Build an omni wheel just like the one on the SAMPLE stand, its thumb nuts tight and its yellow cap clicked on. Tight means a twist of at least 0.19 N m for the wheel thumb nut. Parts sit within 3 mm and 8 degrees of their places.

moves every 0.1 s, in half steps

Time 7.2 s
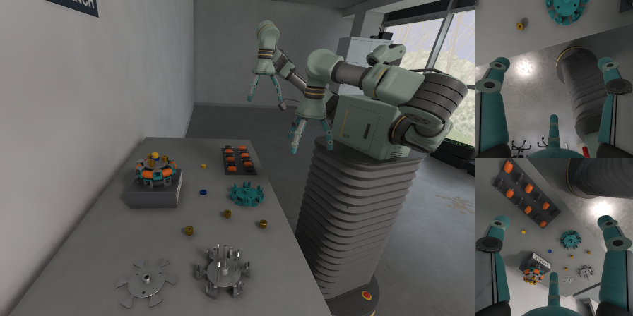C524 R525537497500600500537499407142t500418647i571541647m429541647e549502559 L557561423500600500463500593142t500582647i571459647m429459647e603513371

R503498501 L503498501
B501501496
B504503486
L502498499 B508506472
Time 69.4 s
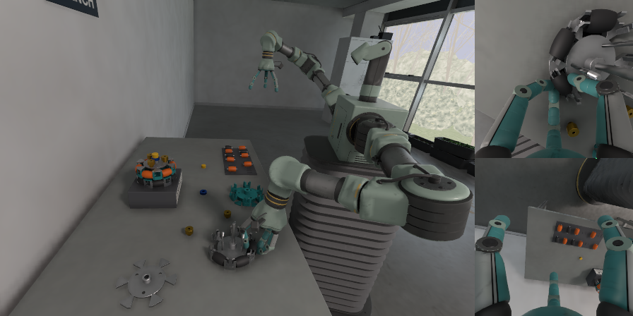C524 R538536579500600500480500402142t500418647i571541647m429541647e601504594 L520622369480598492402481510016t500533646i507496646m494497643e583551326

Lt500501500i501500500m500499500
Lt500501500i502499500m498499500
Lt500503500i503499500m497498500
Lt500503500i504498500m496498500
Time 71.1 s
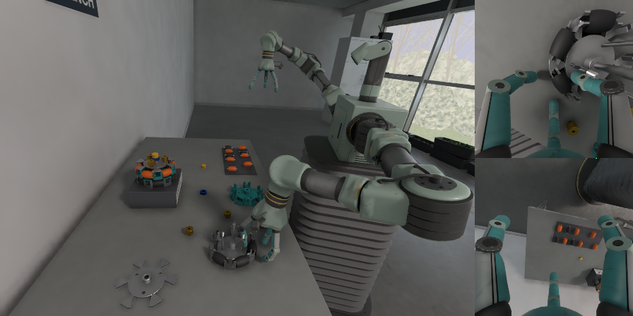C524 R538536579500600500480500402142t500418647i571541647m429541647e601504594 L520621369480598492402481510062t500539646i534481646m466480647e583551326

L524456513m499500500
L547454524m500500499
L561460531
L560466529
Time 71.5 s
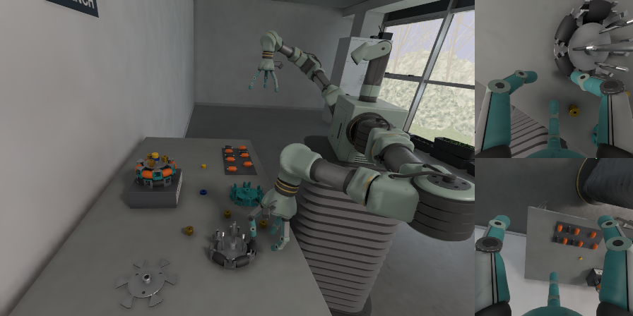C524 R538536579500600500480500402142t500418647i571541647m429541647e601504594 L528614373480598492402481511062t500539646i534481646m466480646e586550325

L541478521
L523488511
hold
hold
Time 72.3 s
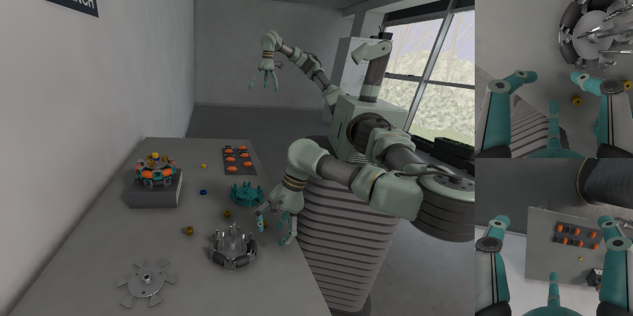C524 R538536579500600500480500402142t500418647i571541647m429541647e601504595 L531613375480598493402481510062t500539646i534481646m466480646e588550325

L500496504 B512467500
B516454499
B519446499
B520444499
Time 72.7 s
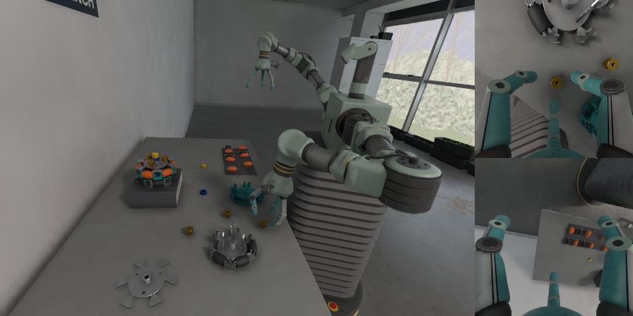C524 R535537597500600500479500402142t500418647i571541647m429541647e599504613 L528612393480598492402481511062t500539646i534481646m466480646e584550343

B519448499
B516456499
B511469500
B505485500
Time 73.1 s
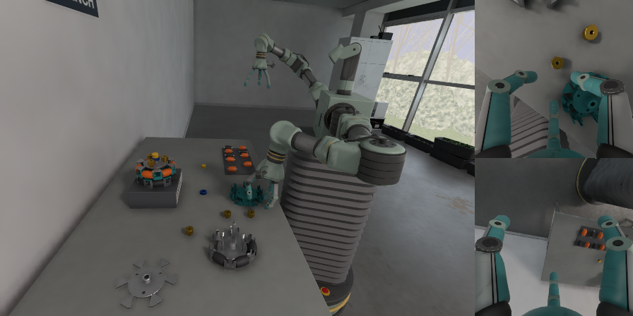C524 R533537619500600499479499402142t500418647i571541647m429541647e597504632 L526612414480598492402481511062t500539646i534481646m466480646e582550362

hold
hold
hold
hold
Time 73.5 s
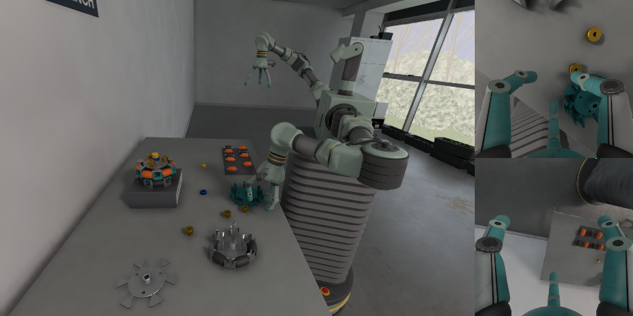C524 R533536616500600500479500402142t500418647i571541647m429541647e597504632 L526613412480598493402481511062t500539646i534481646m466480646e582550363

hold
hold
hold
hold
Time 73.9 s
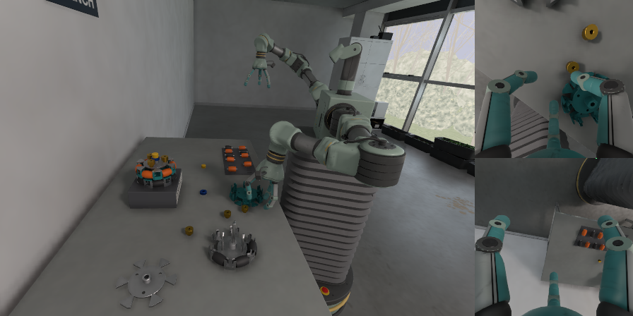C524 R533537618500600500479500402142t500418647i571541647m429541647e597504633 L525612414480598492402481511062t500539646i534481646m466480646e582550363

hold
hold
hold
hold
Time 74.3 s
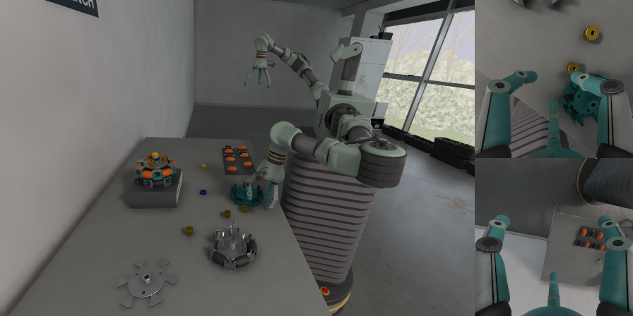C524 R533536617500600500479500402142t500418647i571541647m429541647e597504633 L526612413480598492402481511062t500539646i534481646m466480646e582550363

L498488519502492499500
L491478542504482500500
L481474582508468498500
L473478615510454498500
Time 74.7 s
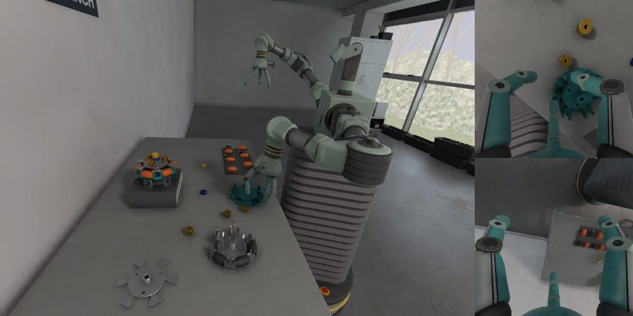C524 R533536617500600500479500402142t500418647i571541647m429541647e597504633 L524609422481598493402481498062t500539646i534481646m466480646e575550365

L467484640512444497500
L466490647512440497500
L465494650513440498500
L466498649513438498500e357512619
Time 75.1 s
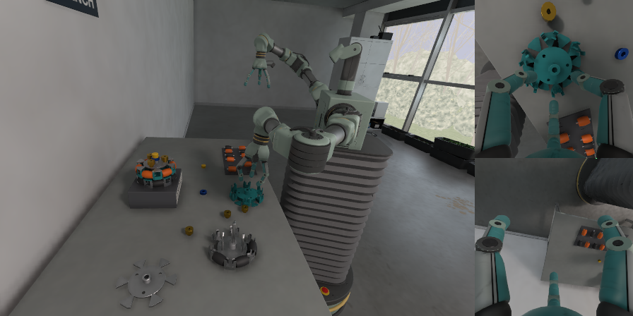C524 R533537618500600500479500402142t500418647i571541647m429541647e597504632 L518608443485599494407484468062t500539646i534481646m466480646e547552380

L466498649512438497500e371518625
L466500647512438497500
L466502647512438497500
L464504648510438498500
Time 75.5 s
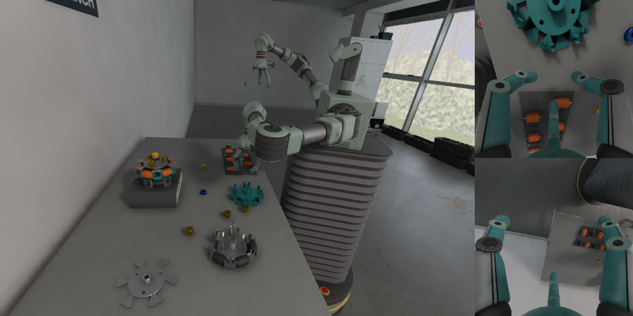C524 R533536618500600500479500402142t500418647i571541647m429541647e597504633 L511609472490599496428490432062t500539646i534481646m466480646e526555402

L466504647509438496500
L466504647509438496500
L466506647509438496500
L466506647507438497500
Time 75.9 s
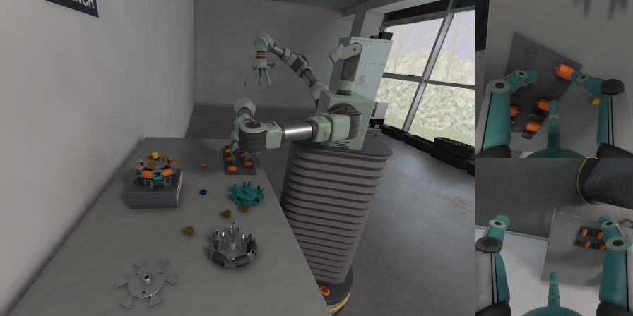C524 R533536618500600500479500402142t500418647i571541647m429541647e597504633 L505610498494600497458495410062t500539646i534481646m466480646e515560427

L466508647506438495500
L467508644506440495500e485510646
L468508637506442495500e494502638
L468508624505448497500e503500627
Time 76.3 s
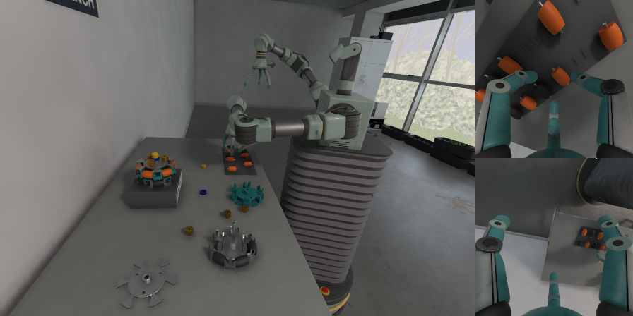C524 R533537618500600500479500402142t500418647i571541647m429541647e597504633 L499612523499600498492498400062t500539646i534481646m466480646e512562453

L476506598504458498500e508500605
L482504568504470498500e507494576
L491500537503482501500
hold
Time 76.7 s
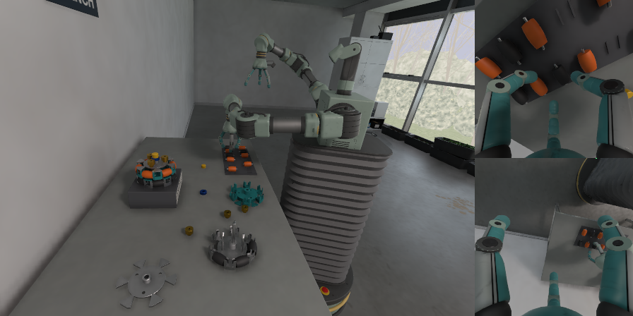C524 R533537618500600500479500402142t500418647i571541647m429541647e597504633 L496613535501600499509499400062t500539646i534481646m466480646e513561467

hold
hold
hold
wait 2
L502498495
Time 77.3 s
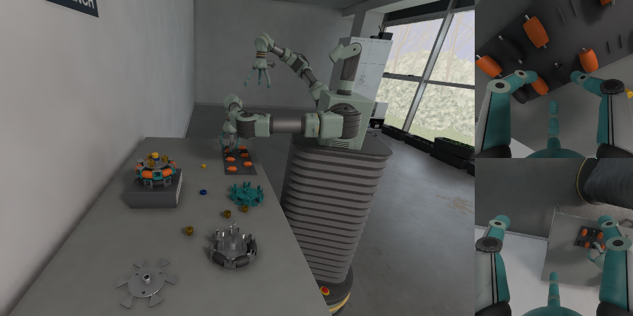C524 R533536618500600500479500402142t500418647i571541647m429541647e597504633 L496613536500600500510500401062t500539646i534481646m466480646e513561468

hold
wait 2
L501498497
hold
hold
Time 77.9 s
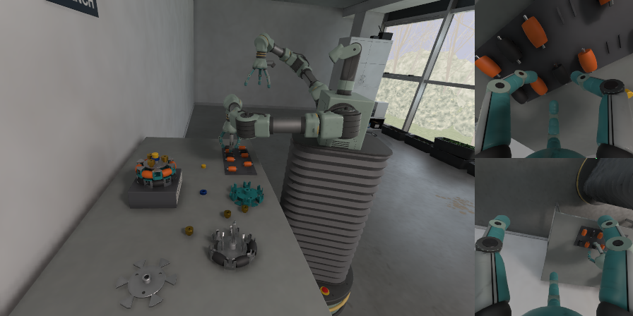C524 R533536618500600500479500402142t500418647i571541647m429541647e597504633 L495613535500600500510500401062t500539646i534481646m466480646e513561467

L501514497
L500530496502498499500
L500544496
L501542497
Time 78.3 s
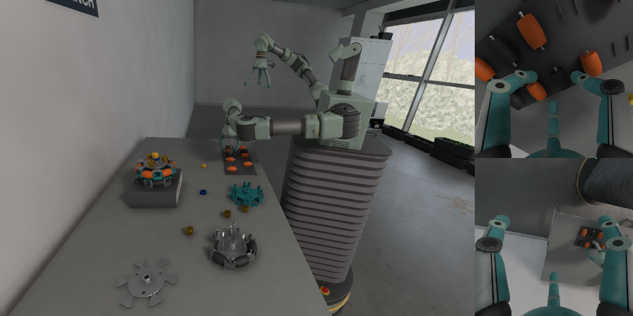C524 R533536618500600500479500402142t500418647i571541647m429541647e597504633 L495618535500600500511500401062t500539646i534481646m466480646e514564467

L501528497
hold
hold
hold
Lt500496500i496502500m503502500
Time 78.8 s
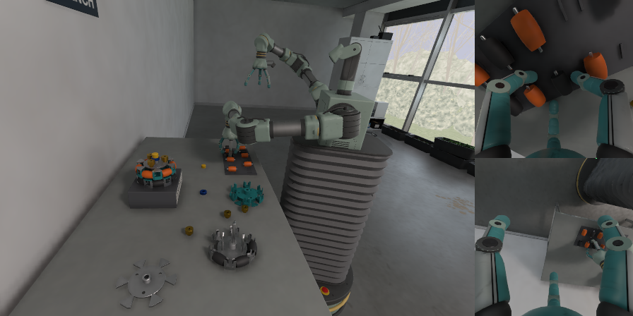C524 R533536618500600500479500402142t500418647i571541647m429541647e597504633 L495621535500600500511500401062t500539646i533481646m466480646e514567467

Lm504502500
Lt500495500i496502500m504502500
Lt500495500i496502500m504502500
Li496502500m504502500
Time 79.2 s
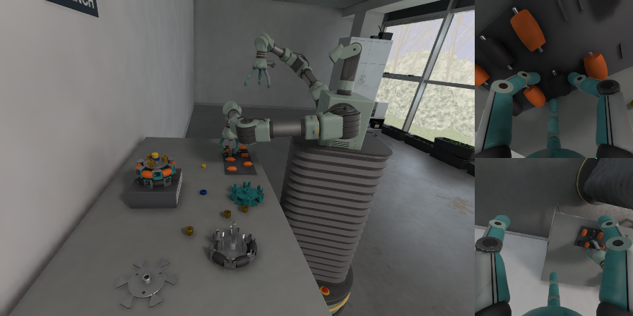C524 R533536618500600500479500402142t500418647i571541647m429541647e597504633 L495621535500600500511500401051t500534647i529484646m470483646e514567467

Lt500501500i496502500m504502500
Lt500501500i496502500m504502500
L502498499i496502500m504502500
Li496502500m504502500
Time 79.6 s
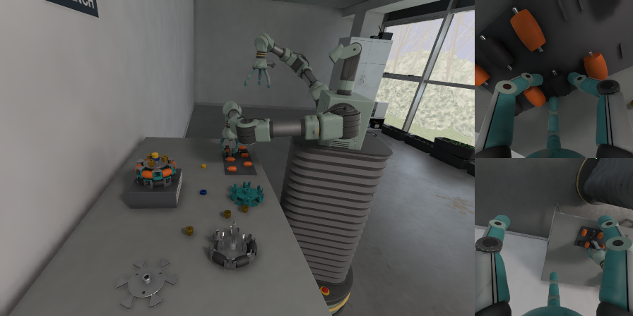C524 R533536618500600500479500402142t500418647i571541647m429541647e597504633 L495621535500600500511500401045t500534647i524486646m475485646e514567467

Li496502500m504502500
Li496502500m503502500
Li496502500m503503500
Li496503500m503503500
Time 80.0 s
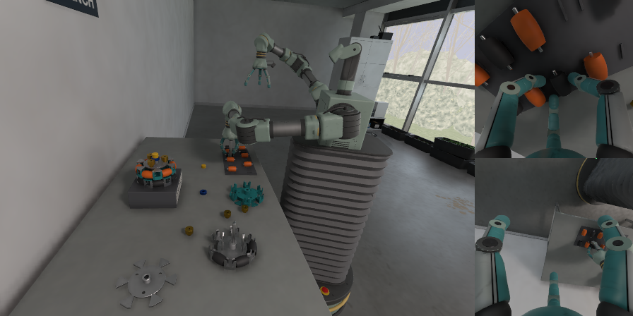C524 R533536618500600500479500402142t500418647i571541647m429541647e597504633 L495621535500600500511500401039t500534647i520488646m478488646e514567467

Li496503500m504502500
Li496503500m504502500
Li496502500m504502500
Li496502500m504502500
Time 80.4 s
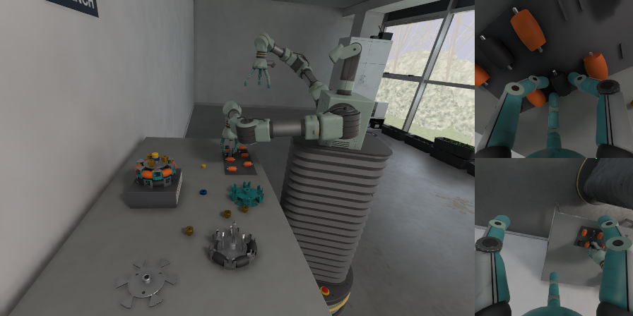C524 R533536618500600500479500402142t500418647i571541647m429541647e597504633 L495621535500600500511500401032t500534647i515491647m483490646e514567467

Li496502500m504502500
Li496502500m504502500
Li496503500m504502500
Li496503500m504502500
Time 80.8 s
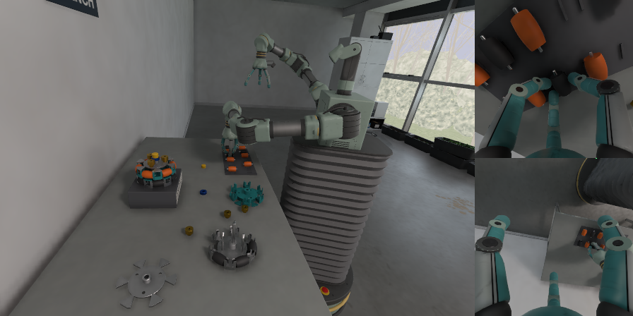C524 R533536618500600500479500402142t500418647i571541647m429541647e597504633 L495621535500600500511500401025t500534647i511494647m487492646e514567467

Li497502500m504502500
Lm504503500
Lt500496499i495502497m504502498
Lt500491498i491505494m507504495
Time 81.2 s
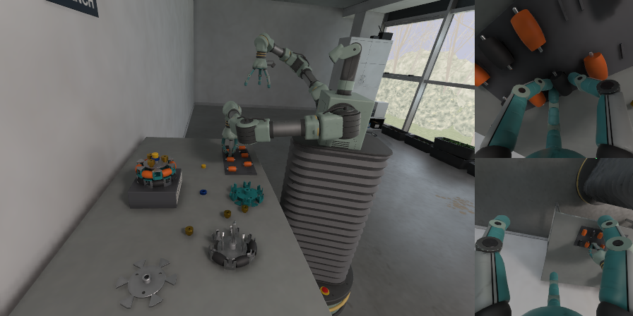C524 R533536618500600500479500402142t500418647i571541647m429541647e597504633 L495621535500600500511500401019t500534646i508495646m492495646e514567467

Lm507504495
Lt500491498i493506496
Li494507496m505504497
hold
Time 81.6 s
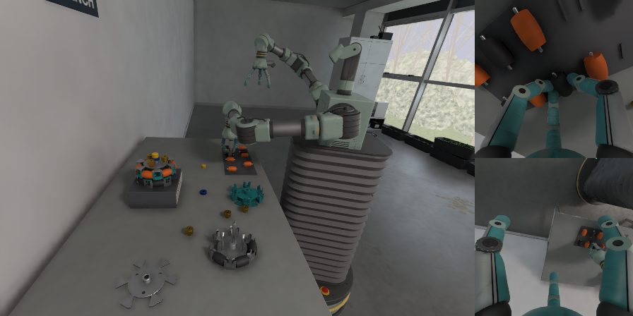C524 R533536618500600500479500402142t500418647i571541647m429541647e597504633 L495621535500600500511500401017t500533647i506495645m493495644e514567467

Lm505505497
Lt500491497i494508496
Lt500490497m506505496
Li493508495
hold
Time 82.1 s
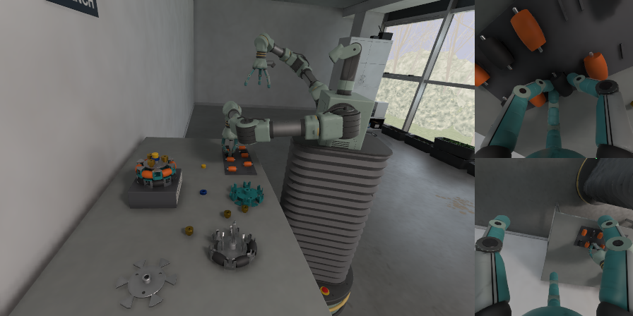C524 R533536618500600500479500402142t500418647i571541647m429541647e597504633 L495621535500600500511500401016t500532647i506495646m493495645e514567467

L503494496t500489497
L502476495i493509495m506505496
L501454488500498500500t500489496i493509494m507506496
L499440461497492499500
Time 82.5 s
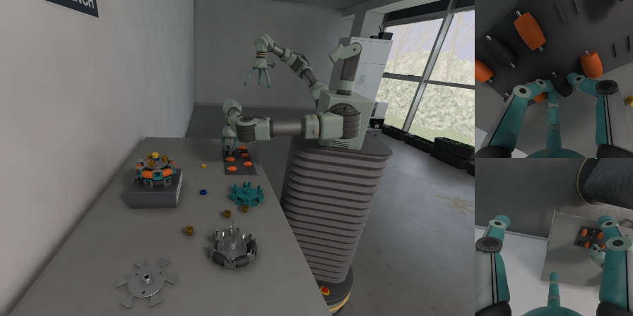C524 R533537618500600500479500402142t500418647i571541647m429541647e597504633 L495617534500600500512500401016t500532646i506495645m493495645e514565466

L498436426496488497500t500488496i492510494
L494442385496486495500m507506495
L491448360496486495500
L491458345494484496500
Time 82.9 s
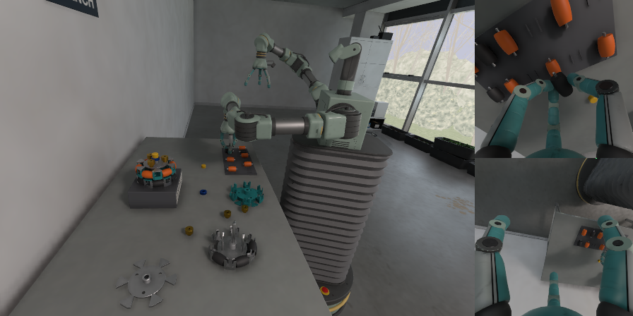C524 R533536618500600500479500402142t500418647i571541647m429541647e597504633 L494608515502600498520498402016t500532646i506496646m493496645e512559452

L491466341494482496500
L491472341492478497500
L491476341492474497500
L493480340492470497500
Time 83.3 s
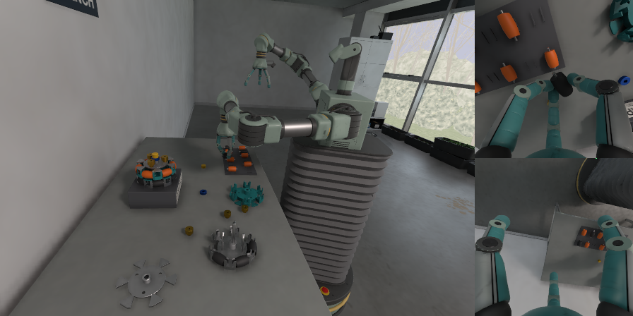C524 R533536618500600500479500402142t500418647i571541647m429541647e597504633 L492603488504600494533493406016t500532646i506496646m493496645e514554429

L492482338492468497500
L492486338492464497500i493510494m506506496
L490488339490462498500
L490492339491458500500
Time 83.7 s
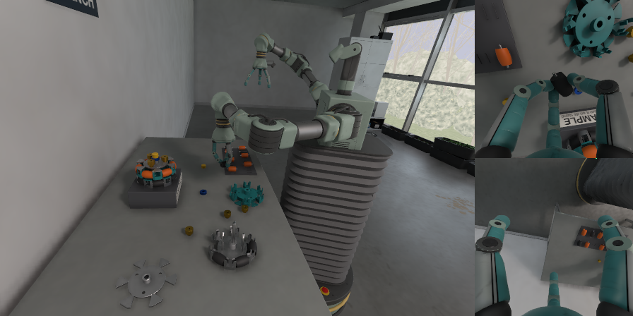C524 R533536618500600500479500402142t500418647i571541647m429541647e597504633 L490601460507599491552489415016t500533646i506496646m493496645e523552408

L490494339489456501500
L492498338489452501500
L492500338489450501500
L490504339489448501500
